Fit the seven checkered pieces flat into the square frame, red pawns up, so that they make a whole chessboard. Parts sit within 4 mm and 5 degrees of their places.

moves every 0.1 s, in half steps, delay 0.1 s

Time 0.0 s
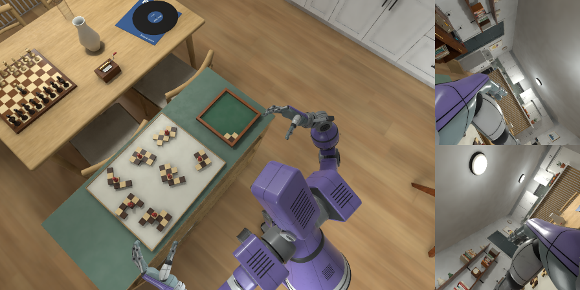C570 R565709349426483435439476576096t515488623i521606624m504606625r487607622e649788341 L460702243499484599600506502096t515512623i521394624m504394625r487393622e500784177

hold
R500498500 L500498500
R500490500e500492500 L502490499e500492500
R502480499e499482498 L502480499e498482501
R502470499e498472497 L502470499e501472502
R502462499e499464498 L500462500e500464500
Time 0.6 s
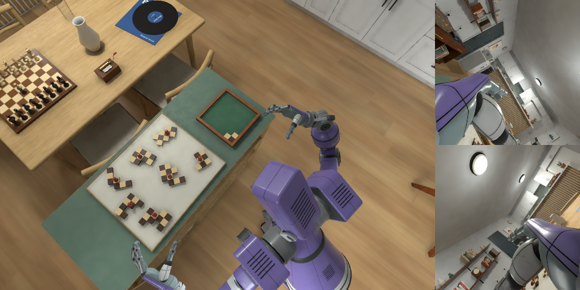C570 R565706349426483435439476575096t515488623i521606624m504606625r487607622e648785341 L460699243499484599600506502096t515512623i521394624m504394625r487393622e499780177

R500454500e500454500 L499454498e499456498
R500446500e501448504 L499448498e495450496
R500442500501500502500e500444507 L502442499501500502500e492446496
R500450500e501452504 L503448500e493452498
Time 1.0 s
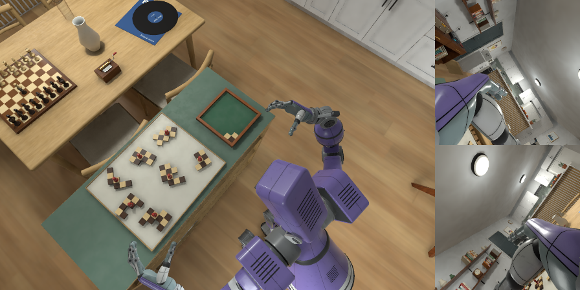C570 R565696349426483435439476575096t515488623i521606624m504606625r487607622e648775342 L460689242499484599600507502096t515512623i521394624m504394625r487393622e498770177

R500458500e500458500 L500456500e497458500
R500460500e499460498 L500462500e498460501
R500454500e500456500 L500456500e497456500
R500458500e500456500 L500458500e498458501
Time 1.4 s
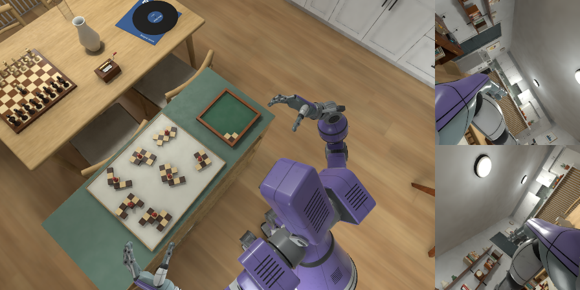C570 R565687349426483435439475575096t515488623i521606624m504606625r487607622e648766342 L460680242500483599600507501096t515512623i521394624m504394625r487393622e498761177

R502460499e500460497 L500460500e500460500
R502456499e499456498 L500456500e497456500
R500456500e499456498 L500456500e498456501
R500454500e500452500 L502452499e498454501
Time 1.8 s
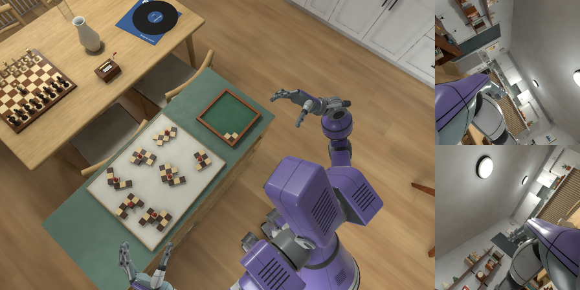C570 R566677349426483435439475575096t515488623i521606624m504606625r487607622e648757342 L460671242500483599600507502096t515512623i521394624m504394625r487393622e497752177

R500458500e499456498 L500458500e500458500
R502458499e499458498 L500458500e500458500
R502454499e499456498 L500456497e498458501
R500456500e499456496 L502456499e501458502
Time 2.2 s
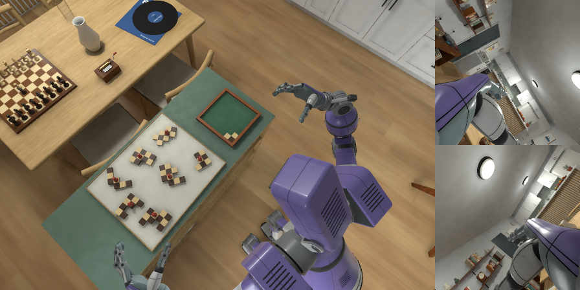C570 R566669349426483435439475575096t515488623i521606624m504606625r487607622e648748341 L460662242500483599600507502096t515512623i521394624m504394625r487393622e497743177

R500456500e498454494 L502456499e504458502
R500452500e500452493 L500452500e504454502
R500450497e500450493 L500450500e504452502
R500452497503500500500e500450490 L502452499e504454502
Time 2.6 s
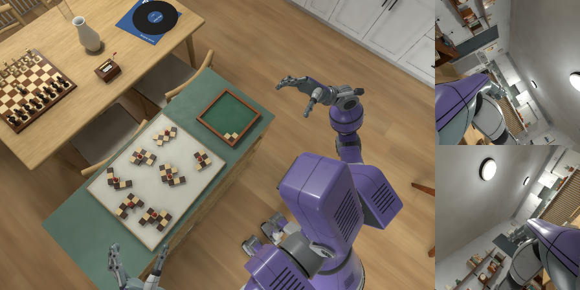C570 R566659348426483435439475575096t515488623i521606624m504606625r487607622e648738340 L460652242500483599600507501096t515512623i521394624m504394625r487393622e497734177

R502454499e500450490 L502454499500500500500e507456502
R501452502e500450490 L500452500e506454501
R498456501e500452487 L498458501e508456501
R498462501e501454482 L498462501e510460503
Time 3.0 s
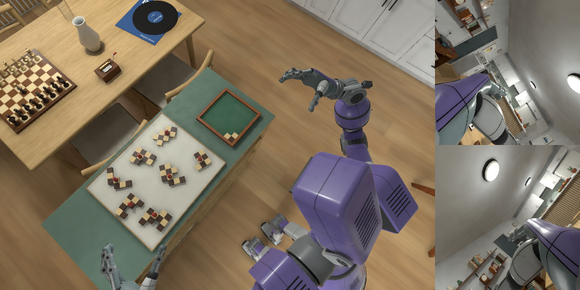C570 R566649348426484434439474575096t515488623i521606624m504606625r487607622e647728338 L461642242500483599600508501096t515512623i521394624m504394625r487393622e499724178

R498472501499500498500e502460476 L498470501e516468505
R497480502e503468480 L497478502e514474505
R496494505498502497500e503482488 L495494504499500498500e507486502
R495504506e503496498 L495502506498500497500e500496503
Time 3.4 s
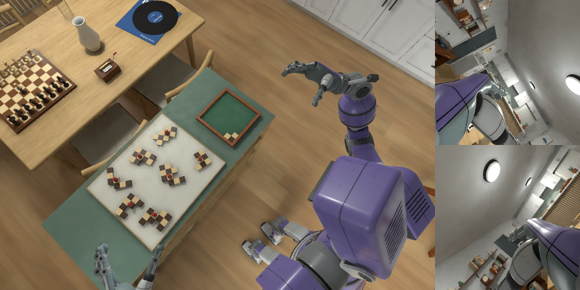C570 R565644349426483434439475575096t515488623i521606624m504606625r487607622e647721334 L460637242500483599600507501096t515512623i521394624m504394625r487393622e501719179

Le496498501
R502496499500500500500
L502496496
R502496499
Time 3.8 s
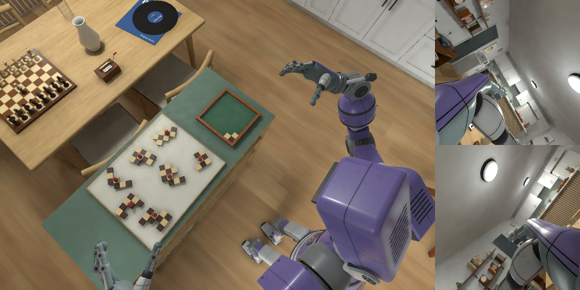C570 R565644349426484435439476576096t515488623i521606624m504606625r487607622e648721334 L460637243500484599600506501096t515512623i521394624m504394625r487393622e501719179

B501500498
B503500490
B508499477
B513499462
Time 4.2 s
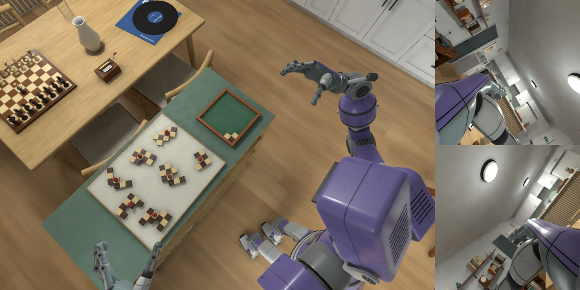C570 R567644350425484436440476577096t515488623i521606624m504606625r487607622e650721334 L459637246501484599600506500096t515512623i521394624m504394625r487393622e498719183

B518498449
B521497437
B524496428
B526496423
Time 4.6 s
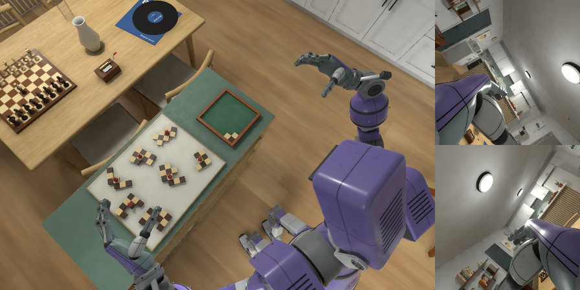C570 R580644360416484449453476585096t515488623i521606624m504606625r487607622e661721330 L458637273516484597599506484096t515512623i521394624m504394625r487393622e486719207

L501498501 B527497422
B526497422
B524497430
B521497437
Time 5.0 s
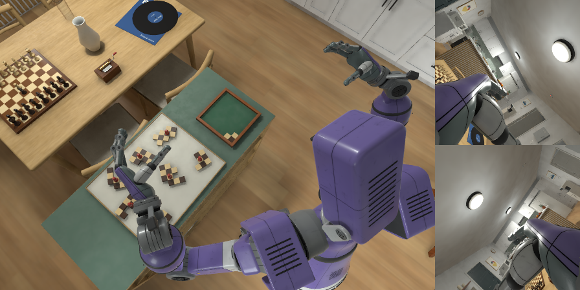C570 R601644370406484469473476593096t515488623i521606624m504606625r487607622e673721323 L463637312537484591593506463096t515512623i521394624m504394625r487393622e476719241

B518497447
B513498459
B509499473
hold
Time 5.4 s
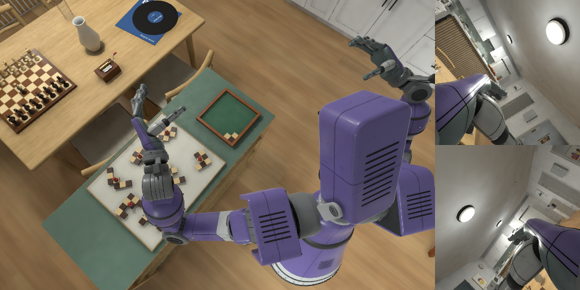C570 R616644374403484482486476596096t515488623i521606624m504606625r487607622e680721318 L471637336550484585587506450096t515512623i521394624m504394625r487393622e474719260

hold
hold
hold
hold
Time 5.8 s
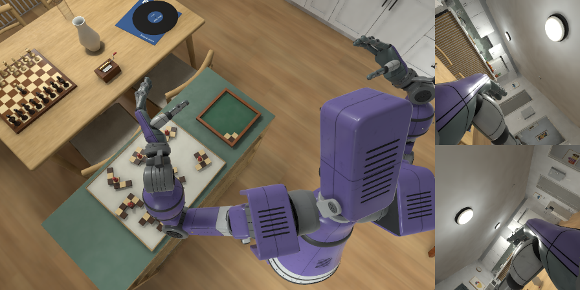C570 R617644373403484483487476596096t515488623i521606624m504606625r487607622e680721318 L472637337551484585586506450096t515512623i521394624m504394625r487393622e474719261

hold
hold
hold
R500500500 E509502
E533507
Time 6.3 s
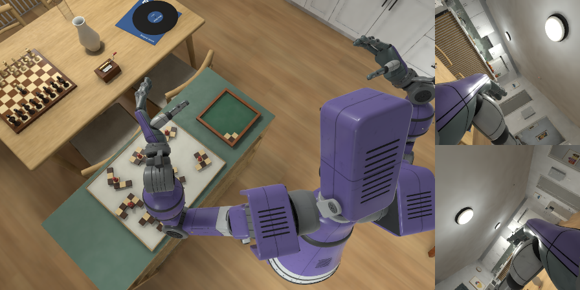C570 R617644374403484483487476596096t515488623i521606624m504606625r487607622e680721318 L472637337551484585586506450096t515512623i521394624m504394625r487393622e474719261

E566514
E596521
E611524
E604522
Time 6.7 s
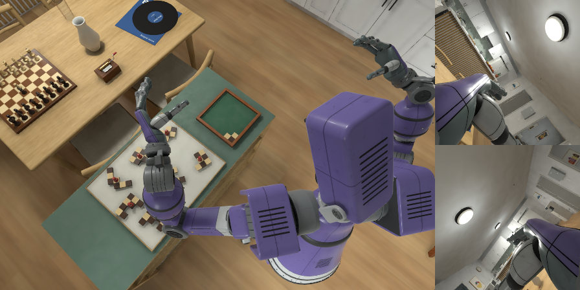C570 R617644374403484483487476596096t515488623i521606624m504606625r487607622e680721318 L472637337551484585586506450096t515512623i521394624m504394625r487393622e474719261

E576516
hold
hold
hold
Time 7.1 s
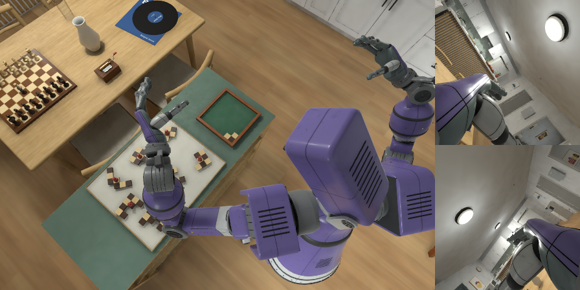C570 R617644374403484483487476596096t515488623i521606624m504606625r487607622e680721318 L472637337551484585586506450096t515512623i521394624m504394625r487393622e474719261

hold
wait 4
Li501500500r500511501
Li502500500m501500500r500542494
Li502500500m502500500r502563467
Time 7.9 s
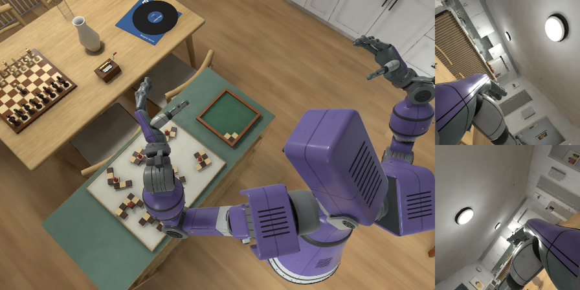C570 R617644374403484483487476596096t515488623i521606624m504606625r487607622e680721318 L472637337551484585586506450096t515512623i522395624m504394625r487401622e474719261

Lr503549448
Lr502521457
Lr501502478
Lr500500492
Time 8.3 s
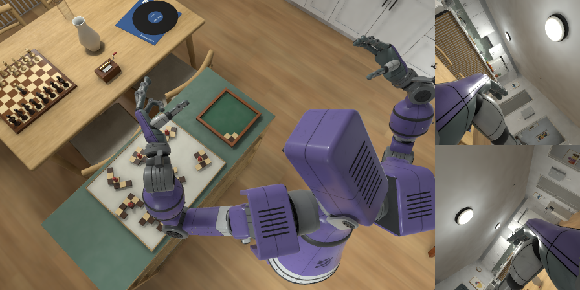C570 R617644374403484483487476596096t515488623i521606624m504606625r487607622e680721318 L472637337551484585586506450096t515512623i523394624m506394625r490460571e474719261

hold
L501504502498500501500
L500514507496500505500
L502534518492500513500
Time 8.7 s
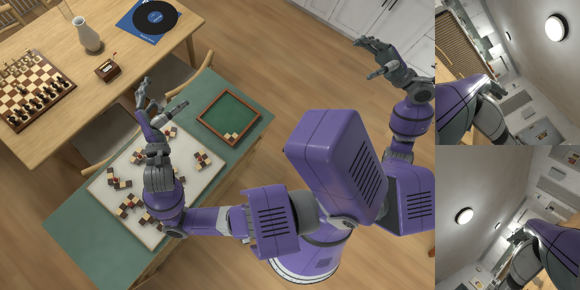C570 R617644374403484483487476596096t515488623i521606624m504606625r487607622e680721318 L472638337551485585586507450096t515512623i523394624m506394625r490460566e474719261

L503560529485500520500
L506586537479500529500
L508610540474502537500
L512632538472504544500
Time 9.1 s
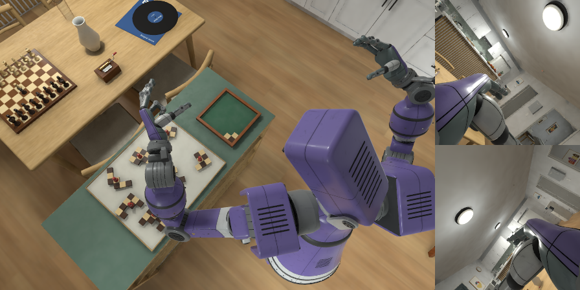C570 R617644374403484483487476596096t515488623i521606624m504606625r487607622e680721318 L473652344552503585584515448096t515512623i523394624m506394625r490460566e478724257

L515650533468508549500
L520662523466512553500
L525674512465516555500
L528678498467518554500
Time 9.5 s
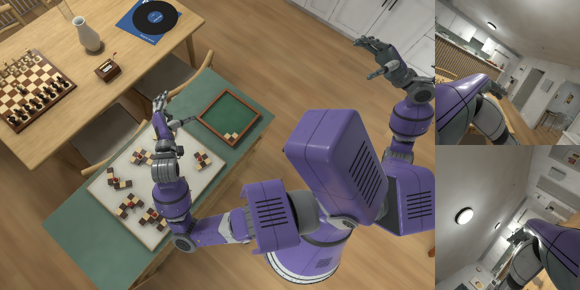C570 R617644374403484483487476596096t515488623i521606624m504606625r487607622e680721318 L476685349550540577573530438096t515512623i523394624m506394625r490460566e485730246

L530674484468522553500
L533666470469524550500e541510436
L533648463473524545500e541506443
L534636457475524541500e539502447
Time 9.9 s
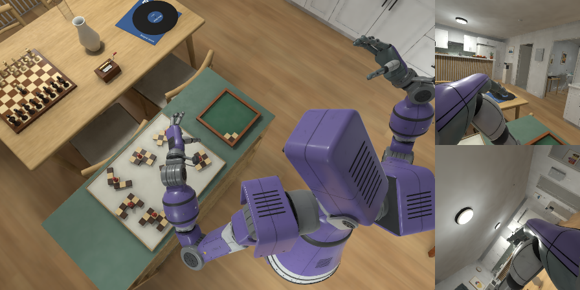C570 R617644374403484483487476596096t515488623i521606624m504606625r487607622e680721318 L482721345540571558550537421096t515512623i523394624m506394625r490460566e494733233

L528610456480522535500e531496453
L523590460485520527500e525494459
L519566468489516520500e519494470
L513540479492510513500e512496482
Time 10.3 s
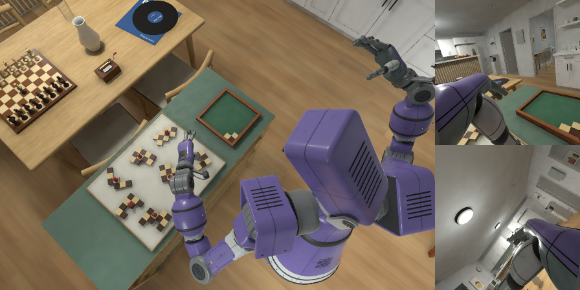C570 R617644374403484483487476596096t515488623i521606624m504606625r487607622e680721318 L487743336529585544529536411096t515512623i523394624m506394625r490460566e500732224

L505520489
L501504497498502501500
hold
L500500500
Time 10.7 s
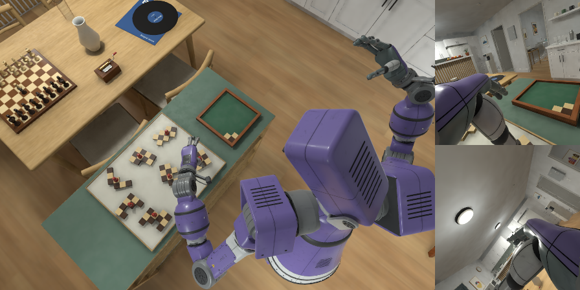C570 R617644374403484483487476596096t515488623i521606624m504606625r487607622e680721318 L488747334527587540524534409096t515512623i523394624m506394625r490460566e501731223

Li500502501
L500504500t500494501i500509501m500506500
L500510500t500489501i500514501m500512500
L498522501t500488501i501512500m500512500
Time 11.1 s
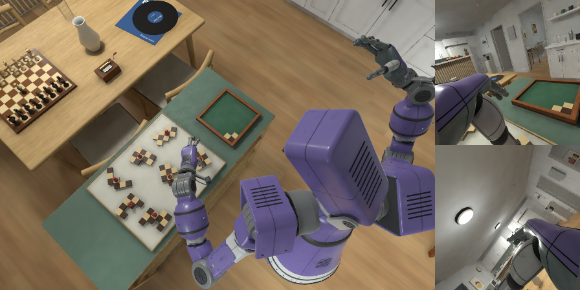C570 R617644374403484483487476596096t515488623i521606624m504606625r487607622e680721318 L488748333527587540524534409089t515506624i523404626m506400625r490460566e501731223

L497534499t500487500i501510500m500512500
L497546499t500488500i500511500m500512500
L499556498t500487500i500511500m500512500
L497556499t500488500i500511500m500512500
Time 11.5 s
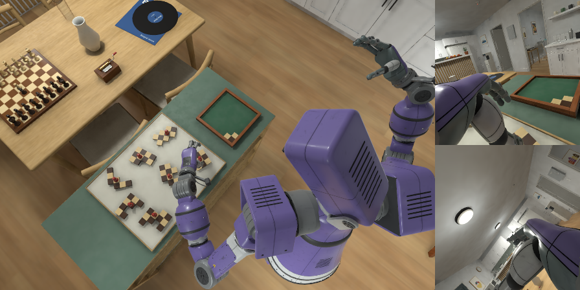C570 R617644374403484483487476596096t515488623i521606624m504606625r487607622e680721318 L488757333527587540524534409058t515490624i524419626m506416625r490460566e503733223

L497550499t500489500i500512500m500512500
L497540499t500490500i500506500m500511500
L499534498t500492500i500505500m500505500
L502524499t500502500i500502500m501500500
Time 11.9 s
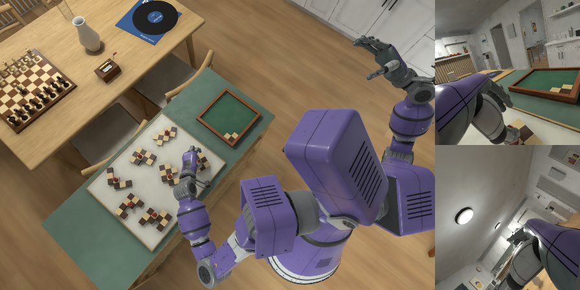C570 R617644374403484483487476596096t515488623i521606624m504606625r487607622e680721318 L488766333527587540524534409033t515478624i524429626m506429625r490460566e505734223

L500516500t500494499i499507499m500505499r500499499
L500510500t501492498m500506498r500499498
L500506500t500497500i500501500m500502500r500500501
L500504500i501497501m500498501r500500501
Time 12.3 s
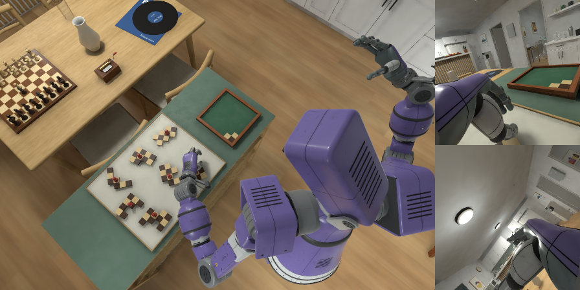C570 R617644374403484483487476596096t515488623i521606624m504606625r487607622e680721318 L488768333527587540524534409023t516472623i523435625m506433624r490459565e506734223

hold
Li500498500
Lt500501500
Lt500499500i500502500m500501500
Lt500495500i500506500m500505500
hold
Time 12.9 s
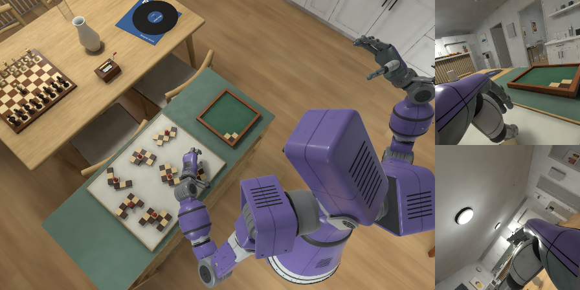C570 R617644374403484483487476596096t515488623i521606624m504606625r487607622e680721318 L488768333527587540524534409027t515474624i524433626m506432625r490459566e506734223

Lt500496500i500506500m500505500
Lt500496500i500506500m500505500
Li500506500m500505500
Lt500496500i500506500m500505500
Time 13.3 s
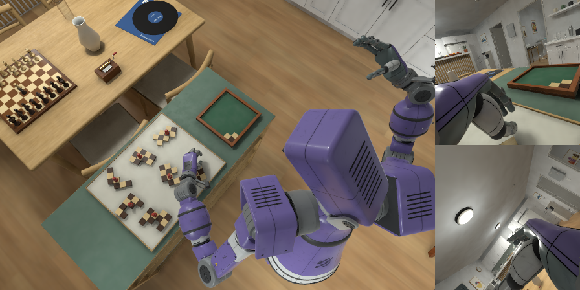C570 R617644374403484483487476596096t515488623i521606624m504606625r487607622e680721318 L488768333527587540524534409014t515468624i524441626m506439625r490459566e506734223

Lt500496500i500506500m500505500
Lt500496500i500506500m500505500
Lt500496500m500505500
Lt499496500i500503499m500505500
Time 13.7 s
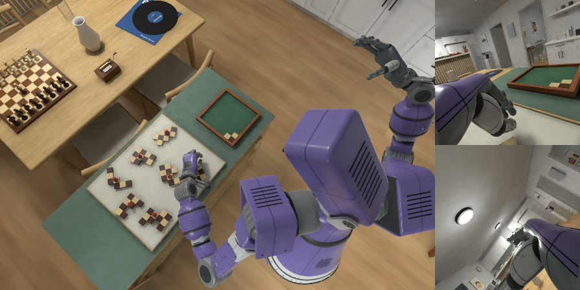C570 R617644374403484483487476596096t515488623i521606624m504606625r487607622e680721318 L488768333527587540524534409002t516464624i524447626m506445626r490459566e506734223

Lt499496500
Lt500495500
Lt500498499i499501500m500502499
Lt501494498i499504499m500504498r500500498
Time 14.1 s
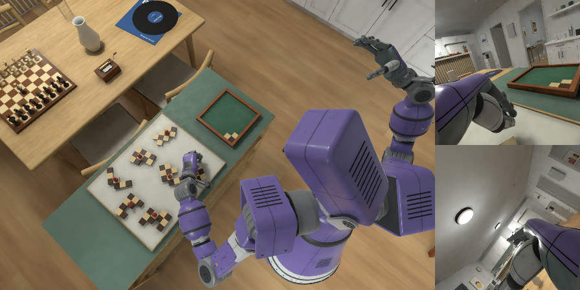C570 R617644374403484483487476596096t515488623i521606624m504606625r487607622e680721318 L488768333527587540524534409000t515459625i524449625m506449626r490459566e506734223

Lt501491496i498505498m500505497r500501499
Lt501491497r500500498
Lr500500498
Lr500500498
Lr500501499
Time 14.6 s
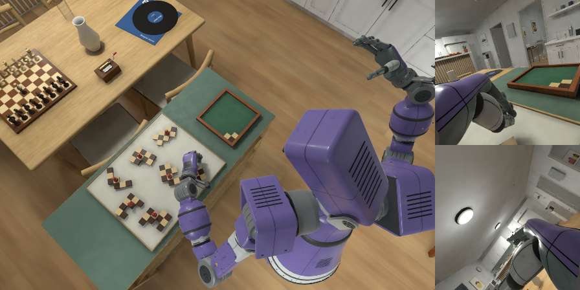C570 R617644374403484483487476596096t515488623i521606624m504606625r487607622e680721318 L488768333527587540524534409000t515458624i523450625m507450625r490460562e506734223

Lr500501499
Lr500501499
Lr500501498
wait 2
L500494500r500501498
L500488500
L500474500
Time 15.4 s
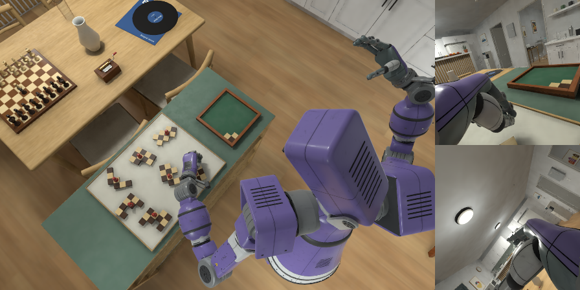C570 R617644374403484483487476596096t515488623i521606624m504606625r487607622e680721318 L488768333527587540524534409000t515458624i523450625m507450625r490462560e505734223

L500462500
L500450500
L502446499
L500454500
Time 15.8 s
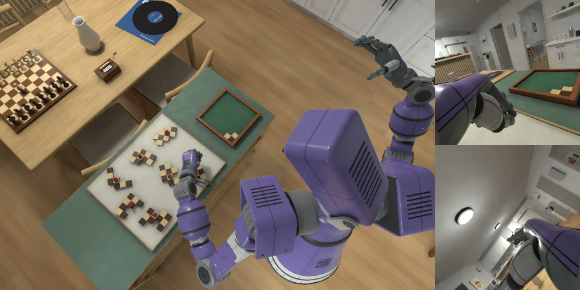C570 R617644374403484483487476596096t515488623i521606624m504606625r487607622e680721318 L488759333527587540524534409000t515458624i523450625m507450625r490462559e503732222

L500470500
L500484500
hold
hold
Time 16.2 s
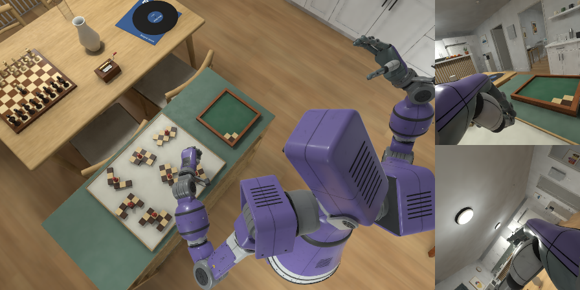C570 R617644374403484483487476596096t515488623i521606624m504606625r487607622e680721318 L488754333527587540524534409000t515458624i523450625m507450625r490462559e502731222

hold
L499500498500498500500t500506501i501492500m500492501r500498507e510506500
L497500492500494500500t500512501i502487501m501486501
L494500477500486500500t500517501i502484501m501484501
L491502462498478501500i500488500m499488500r500499502
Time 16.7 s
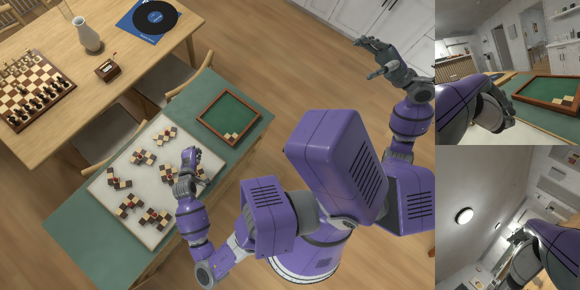C570 R617644374403484483487476596096t515488623i521606624m504606625r487607622e680721318 L487754332526587541527534410010t515466625i524441626m507440625r490461565e505732221

L490506446498470501500
L488512440498466501500m499497500
L488526443500468500500m500499500
L491536455500474500500i500499500e567498474
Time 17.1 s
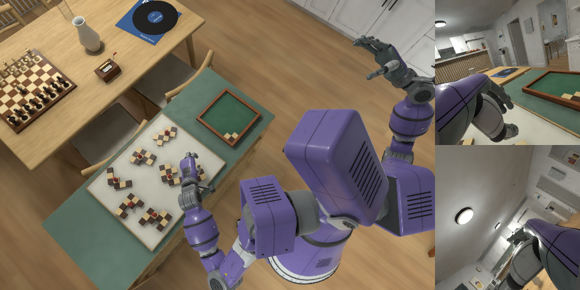C570 R617644374403484483487476596096t515488623i521606624m504606625r487607622e680721318 L485755321516588545545534417029t515475625i524432625m506431625r490460566e521733213

L494532470499482498500e535492481
L497520485e510490483
L499508496500498500500e500494493
Le499498498
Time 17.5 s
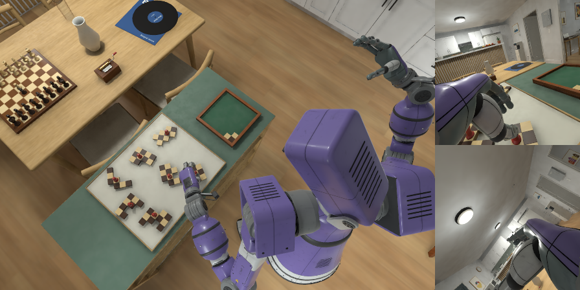C570 R617644374403484483487476596096t515488623i521606624m504606625r487607622e680721318 L483761316512588546554533423029t515476625i524431625m506431625r490460566e525731209

hold
hold
L500508500
L499518498
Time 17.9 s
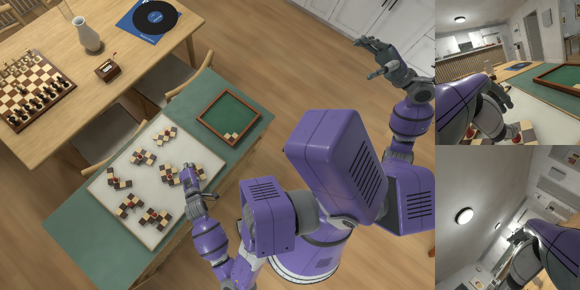C570 R617644374403484483487476596096t515488623i521606624m504606625r487607622e680721318 L483762316512588546554533423029t515476625i524431625m506431625r490460566e525731209

L499526498
L499528498498498501500
L500524500
L500518500500500500500
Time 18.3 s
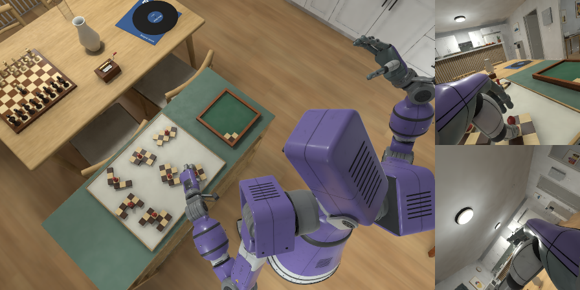C570 R617644374403484483487476596096t515488623i521606624m504606625r487607622e680721318 L483767316511588546554533423029t515476625i524431625m506431625r490460566e526732210

L500510500
L500506500
hold
hold
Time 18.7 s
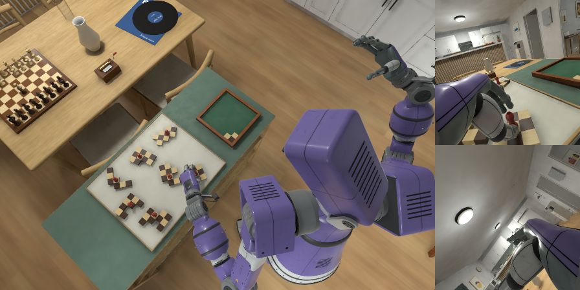C570 R617644374403484483487476596096t515488623i521606624m504606625r487607622e680721318 L483768316512588546554533423029t515476625i524431625m506431625r490460566e526732210

hold
Lt500493500i500505500m500505500
hold
Lt500494500i500505500m500505500
Lt500494500i500505500m500505500
Lt500495500i500505500m500505500
